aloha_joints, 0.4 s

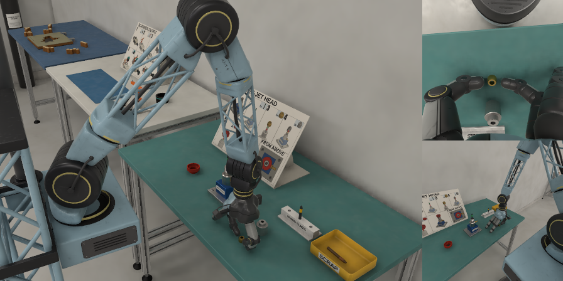R joints 24 36 16 134 -41 14 -61, 506 -79 808, 0 0 -100, 0 100 0, 32, tips 0 -29 158, 30 123 158, 0 27 160, -30 125 157. Torso joints 505. Camera -50 -953 1734, 40 78 -48, 89 -46 0
[0.423, 0.632, 0.276, 2.339, -0.719, 0.244, -1.064, 0.21, 0.000, -0.029, 0.158, 0.030, 0.123, 0.158, 0.000, 0.027, 0.160, -0.030, 0.125, 0.157, 0.505]

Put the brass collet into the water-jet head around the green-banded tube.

[0.415, 0.639, 0.265, 2.339, -0.725, 0.236, -1.059, 0.21, 0.000, -0.029, 0.158, 0.030, 0.124, 0.157, 0.000, 0.026, 0.161, -0.030, 0.125, 0.157, 0.505]
